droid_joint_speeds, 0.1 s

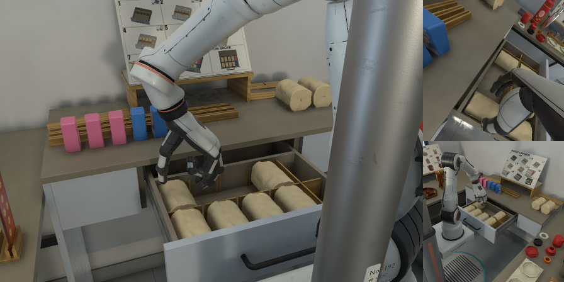R joints -28 7 117 -42 74 110, 495 157 112, 8 30 -95, 0 -95 -30, 76, tips 21 18 177, 33 115 178, 9 115 178, -14 57 94, -31 55 84. Torso joints 390. Base. Camera -231 335 583, 85 -30 -44, -34 -94 -1

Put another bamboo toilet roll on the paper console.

[0.01, 0.12, 0.05, 0.03, -0.20, 0.13, 0.44, 0.000, 0.000, 0.000, 0.000, 0.000, 0.000, 0.000, 0.000, 0.000, 0.000, 0.000, 0.000, 0.000, 0.000, 0.000, 0.000, 0.000, 0.000, 0.00]
